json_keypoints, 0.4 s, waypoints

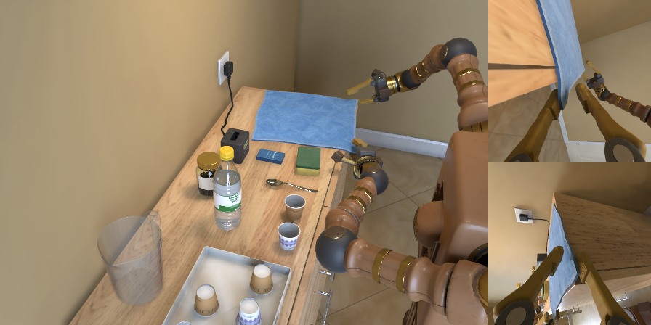R 393 -674 9, 88 38 -30, -31 -4 -95, 22. L 335 -374 3, 30 -93 -21, 3 -21 98, 23. Camera 297 794 789, 25 -76 -60, -95 -32 0
{"right": {"points": [287.4, -719.6, 44.4, 399.1, -673.5, 28.6, 386.1, -675.2, -11.6]}, "left": {"points": [298.8, -262.4, 28.0, 335.5, -378.6, 24.0, 334.4, -369.7, -17.7]}}

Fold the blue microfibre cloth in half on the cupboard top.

{"right": {"points": [285.7, -719.6, 45.8, 397.4, -673.3, 30.2, 384.4, -674.9, -10.2]}, "left": {"points": [299.1, -262.0, 29.0, 335.8, -378.2, 25.1, 334.6, -369.3, -16.7]}}
